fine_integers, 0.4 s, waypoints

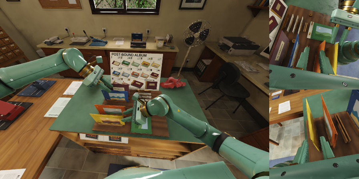R 359 15 129, 16 78 -61, 98 -20 0, 32. L 480 84 230, -13 -61 -78, -98 20 1, 26. Base. Head -7 46. Camera 124 -10 570, 69 -8 -72, -12 -99 0
35880,1505,12900,-18627,-15170,-9211,3151,48031,8384,22959,16237,-19757,5516,2584,0,0,0,-1209,7977

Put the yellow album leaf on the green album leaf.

36256,3199,11665,-18665,-15194,-9055,3151,48034,8377,22957,16234,-19756,5519,2584,35,-21,5,-1217,7992
